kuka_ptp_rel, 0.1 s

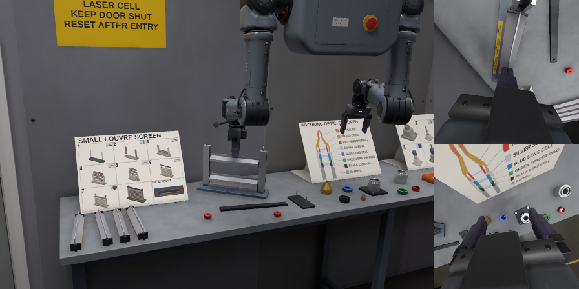R joints -18 -6 19 120 -22 -84 6, 365 -322 267, 28 -5 -96, -6 -100 4, 94. L joints -8 1 1 96 -32 -88 -87, 373 218 170, -1 0 -100, -89 47 1, 1. Torso joints 741. Base. Camera -1164 620 643, 95 -20 -26, -20 -98 2

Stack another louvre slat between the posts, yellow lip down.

L: PTP_REL {A1 0.72, A2 1.55, A3 -1.91, A4 -3.12, A5 1.01, A6 2.94, A7 0.86}
L: GRIP(0.1)
